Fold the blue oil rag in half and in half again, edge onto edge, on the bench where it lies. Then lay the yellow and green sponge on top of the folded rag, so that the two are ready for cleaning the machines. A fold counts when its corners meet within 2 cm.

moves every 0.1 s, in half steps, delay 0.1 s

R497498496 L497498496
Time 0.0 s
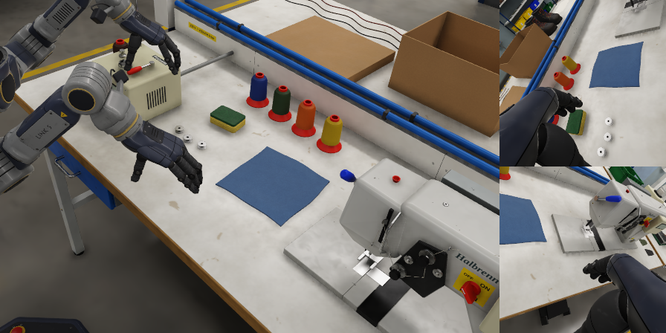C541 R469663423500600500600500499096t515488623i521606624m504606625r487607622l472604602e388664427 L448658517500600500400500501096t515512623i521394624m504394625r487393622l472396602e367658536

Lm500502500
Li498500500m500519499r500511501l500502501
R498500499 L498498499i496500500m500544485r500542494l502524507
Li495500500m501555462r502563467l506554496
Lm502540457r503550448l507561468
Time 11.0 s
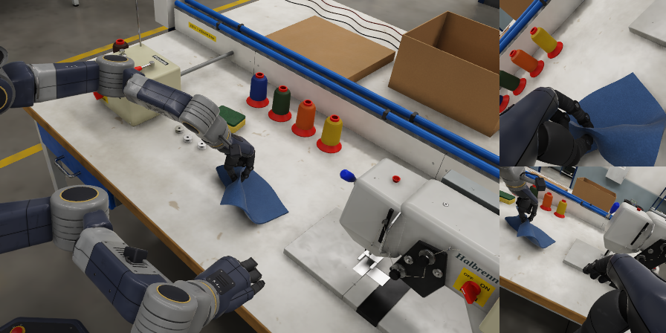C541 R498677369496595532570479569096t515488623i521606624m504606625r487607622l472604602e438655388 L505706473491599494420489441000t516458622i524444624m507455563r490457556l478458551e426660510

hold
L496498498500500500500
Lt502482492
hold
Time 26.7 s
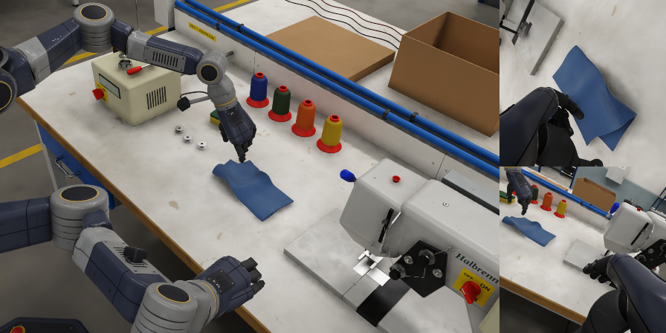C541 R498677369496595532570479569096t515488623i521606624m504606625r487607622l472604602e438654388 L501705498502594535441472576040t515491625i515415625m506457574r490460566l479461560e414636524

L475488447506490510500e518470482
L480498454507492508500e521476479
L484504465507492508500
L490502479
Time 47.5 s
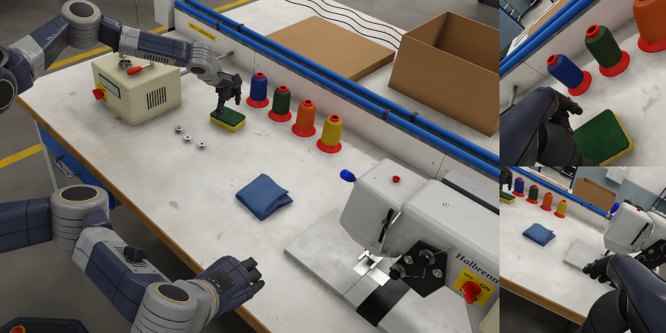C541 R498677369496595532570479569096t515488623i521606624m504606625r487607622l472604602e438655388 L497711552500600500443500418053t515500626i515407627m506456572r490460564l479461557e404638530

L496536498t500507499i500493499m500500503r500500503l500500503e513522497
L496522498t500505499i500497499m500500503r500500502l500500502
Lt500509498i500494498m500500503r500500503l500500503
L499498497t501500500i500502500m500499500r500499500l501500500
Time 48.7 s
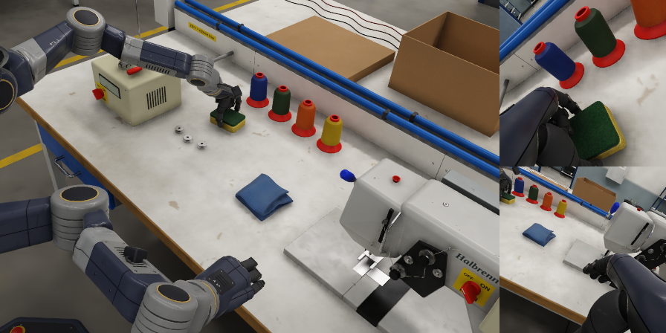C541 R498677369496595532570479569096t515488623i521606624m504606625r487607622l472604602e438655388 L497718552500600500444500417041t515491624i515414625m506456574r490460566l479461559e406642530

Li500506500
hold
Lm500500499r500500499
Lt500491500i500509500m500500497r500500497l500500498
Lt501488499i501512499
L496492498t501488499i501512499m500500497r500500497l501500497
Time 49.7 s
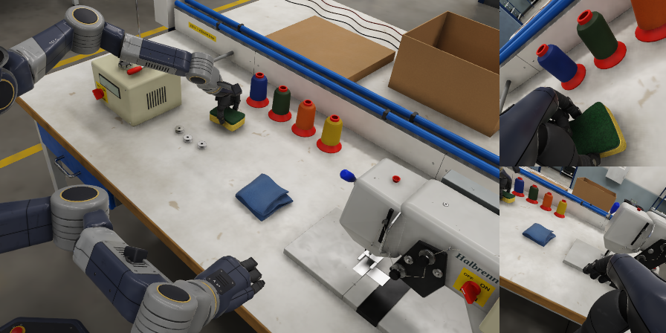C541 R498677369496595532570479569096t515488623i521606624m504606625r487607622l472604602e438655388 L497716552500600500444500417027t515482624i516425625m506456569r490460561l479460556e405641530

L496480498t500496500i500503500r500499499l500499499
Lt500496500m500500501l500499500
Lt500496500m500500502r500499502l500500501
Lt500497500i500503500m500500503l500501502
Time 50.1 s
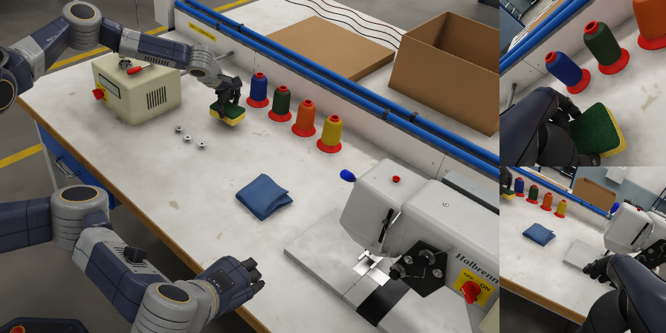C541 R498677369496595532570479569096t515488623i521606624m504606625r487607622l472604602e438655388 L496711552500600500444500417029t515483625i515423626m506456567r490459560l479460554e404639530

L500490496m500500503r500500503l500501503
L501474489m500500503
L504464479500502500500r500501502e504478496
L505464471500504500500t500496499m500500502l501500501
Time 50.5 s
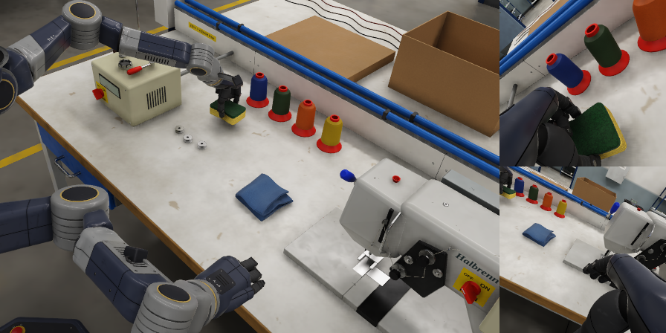C541 R498677369496595532570479569096t515488623i521606624m504606625r487607622l472604602e438655388 L497709551500600500444500417031t515485625i515422626m506456571r490459563l478461557e404638530

L510466462500504500500r500500501
L515470452500506500500i500503499
L518472442500506500500r500500501l500500501
L520474432500506500500e526484484
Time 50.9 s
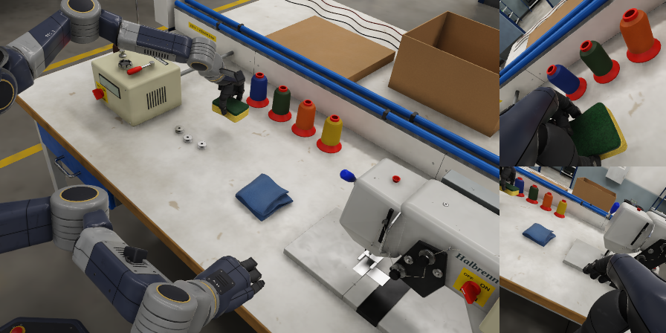C541 R498677369496595532570479569096t515488623i521606624m504606625r487607622l472604602e438655388 L499702543500600500441500419031t515485624i515422626m506456572r491460564l479461558e406633529

L522478424500506500500e530482479
L523480418500506500500t500496500e537486476
L527484410500506500500e540496473
L530486408500506500500m500500501e546496467
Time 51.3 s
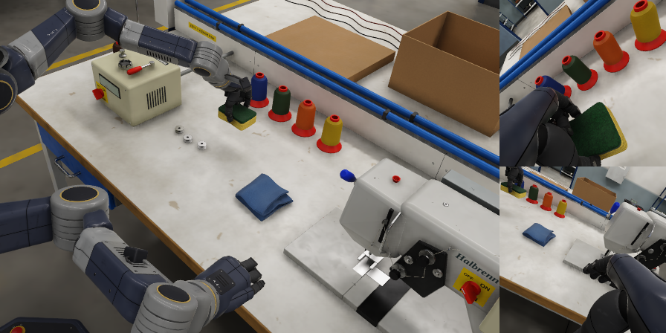C541 R498677369496595532570479569096t515488623i521606624m504606625r487607622l472604602e438655388 L504697527500600500437500422031t515485624i514421625m506456572r491460565l479461559e411629525

L529492405500506500500e550500462
L530496403500506500500e549502460
L529500405500506500500e551508456
L527504409500506500500e547510454
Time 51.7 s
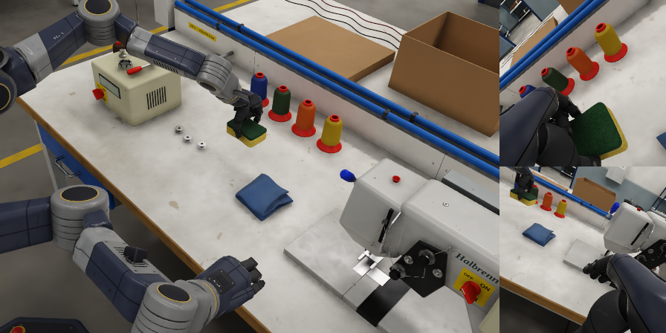C541 R498676369496595532570479569096t515488623i521606624m504606625r487607622l472604602e438654388 L511696507500600500434500425032t515486625i514421625m506456573r491460565l479461559e421629517

L525508414500508500500e545512453
L524510420500508500500e541510453
L521514430501506498500
L518518437501506498500
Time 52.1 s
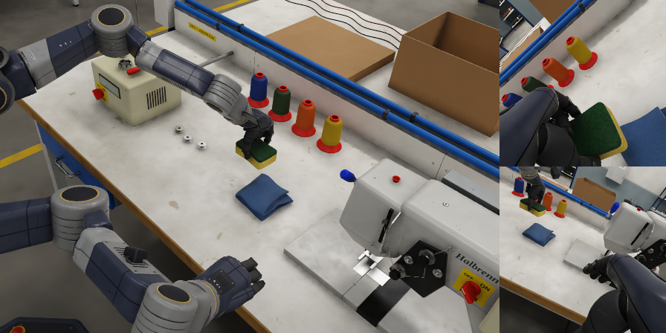C541 R498677369496595532570479569096t515488623i521606624m504606625r487607622l472604602e438654388 L517698488499600500430500429032t515486625i514421625m506456573r491460565l479461559e430630507

L513522446
L512522457500502500500
L507528468498502499500
L504532478
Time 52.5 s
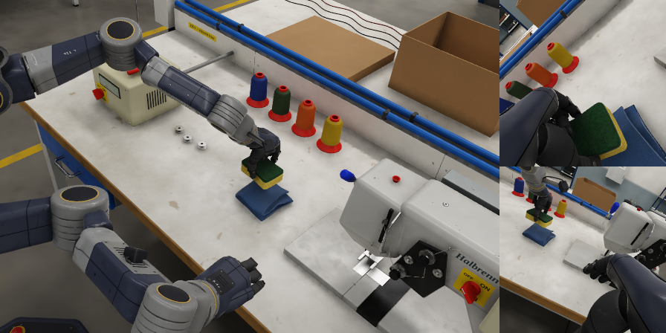C541 R498677369496595532570479569096t515488623i521606624m504606625r487607622l472604602e438654388 L521703476500600500428500431032t515486625i514421625m506456573r491460565l479461559e436634500

L502530487e511516483
L502524492e511510483
L503520495
L503518495
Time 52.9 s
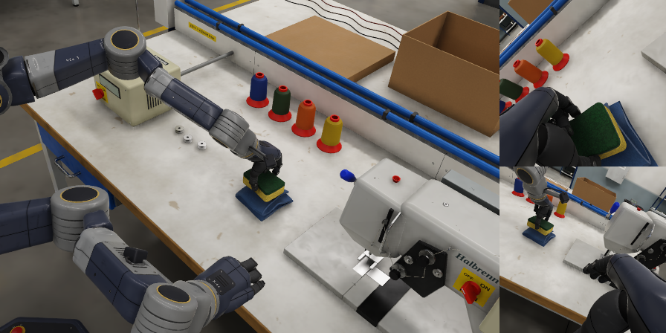C541 R498677369496595532570479569096t515488623i521606624m504606625r487607622l472604602e438655388 L522709473500600500427500431032t515486625i514421625m506456573r491460565l479461559e438638497

L503514495
L501512494
L500508496
hold
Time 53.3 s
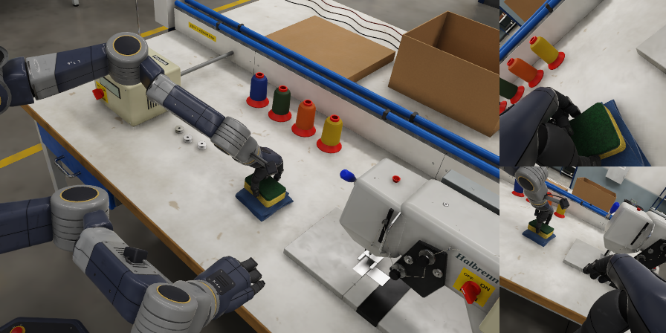C541 R498677369496595532570479569096t515488623i521606624m504606625r487607622l472604602e438654388 L523713472500600500427500431032t514485625i514421625m506456573r491460565l479461559e439640495

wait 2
Lt501498500i501502500
Lt501506501i501495501r500500501
Lt501514500i501486500m500500501l500500501
Lt500515500i500485500
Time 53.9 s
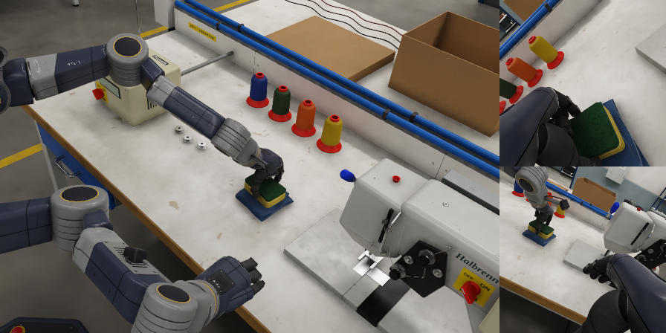C541 R498677369496595532570479569096t515488623i521606624m504606625r487607622l472604602e438654388 L523713471500600500427500431038t514490625i515417626m506456573r491460565l479461559e439640495

Lt500512499i500489499
Lt500505499
L497488501i500499500
L497470501
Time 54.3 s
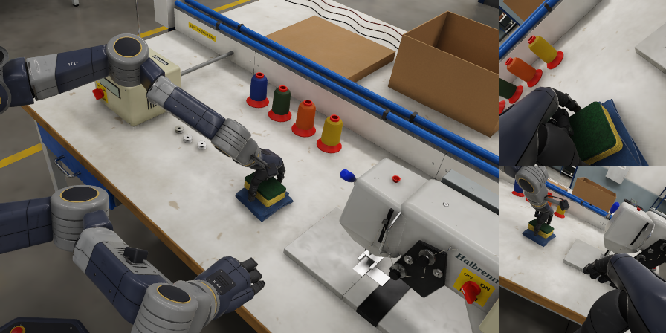C541 R498677369496595532570479569096t515488623i521606624m504606625r487607622l472604602e438654388 L523713471500600500427500431058t515503624i515403625m506456574r491460566l479461559e439641495

L496450500
L494436499
L485422499e496456504
L472412497502500501500e485446513
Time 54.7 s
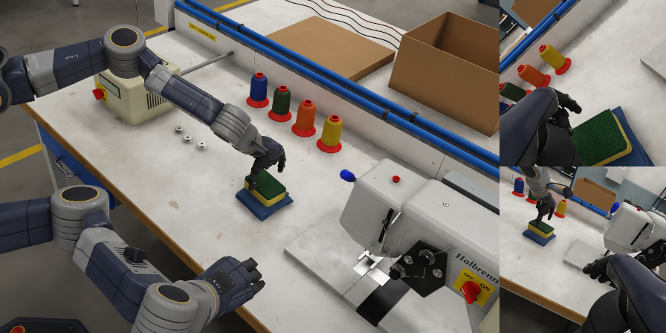C541 R498677369496595532570479569096t515488623i521606624m504606625r487607622l472604602e438654388 L523702471500600500427500431058t515503624i515403625m506456574r491460566l479461559e438636496

L452412494e474446525
L429424494e467450535
L422444495e464458536
L424464496e469484536
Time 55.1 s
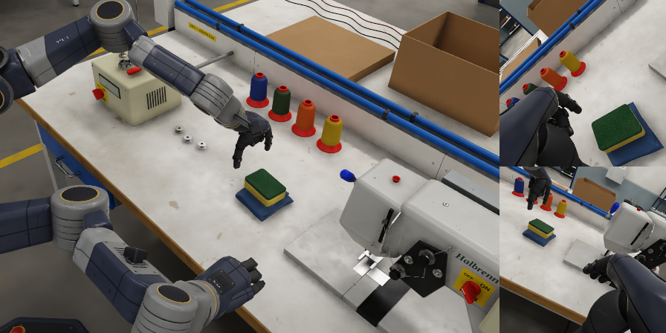C541 R498676369496595532570479569096t515488623i521606624m504606625r487607622l472604602e438654388 L511684471501600501427501431058t515503624i515403625m506456574r491460566l479461559e432624502

L434478494e476512535
L446486496e484524528
L464492496e491522518
L483496498
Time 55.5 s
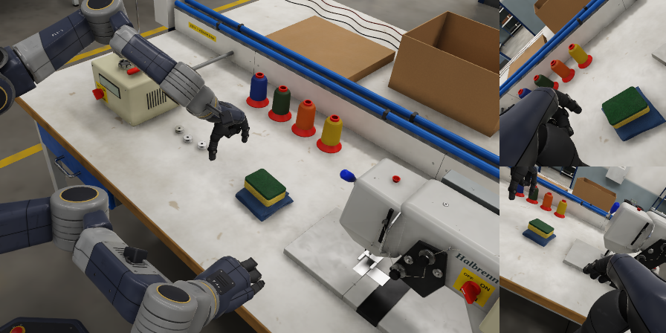C541 R498677369496595532570479569096t515488623i521606624m504606625r487607622l472604602e438655388 L498680470501600500427501431058t515503624i515403625m506456574r491460566l479461559e426623510

hold
hold
hold
hold
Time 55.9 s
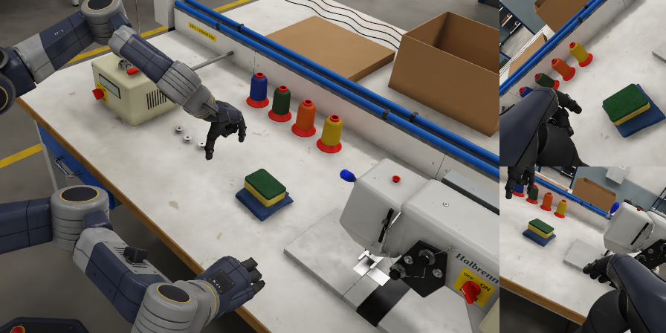C541 R498677369496595532570479569096t515488623i521606624m504606625r487607622l472604602e438655388 L497680470500600500427500431058t515503624i515403625m506456574r491460566l479461559e426624511

hold
hold
hold
hold
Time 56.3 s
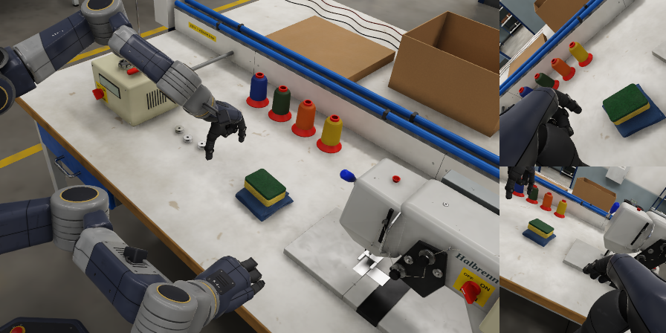C541 R498677369496595532570479569096t515488623i521606624m504606625r487607622l472604602e438655388 L497680470500600500427500431058t515503624i515403625m506456574r491460566l479461559e426624511

done
